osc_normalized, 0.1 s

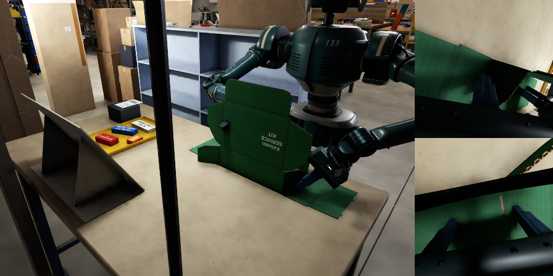R 473 -72 16, 16 0 -99, 2 -100 0, 104. L 489 173 30, 29 -58 -77, 11 -77 62, 0. Base. Camera 1195 443 527, -66 -61 -43, -67 74 -1

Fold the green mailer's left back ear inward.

[0.000, 0.000, 0.000, 0.000, 0.000, 0.000, -0.90, -0.016, -0.057, 0.004, 0.142, -0.044, 0.012, 1.00, 0.000, 0.000, 0.000]
